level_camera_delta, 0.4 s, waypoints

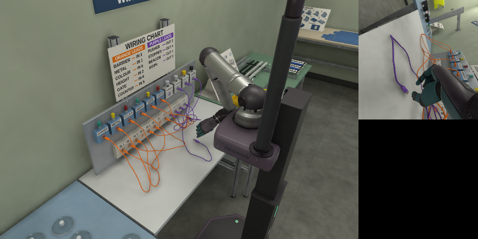R 121 991 1239, -47 81 34, -67 -8 -74, 9, tips 15 29 124, 15 64 125, 6 44 74, -10 40 66, -21 39 59. Base. Camera 1055, 0 58 82, 100 0 0

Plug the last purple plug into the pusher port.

R487556508500500500501t500500500i500500500m500500500r500500500l501500499 B500500500
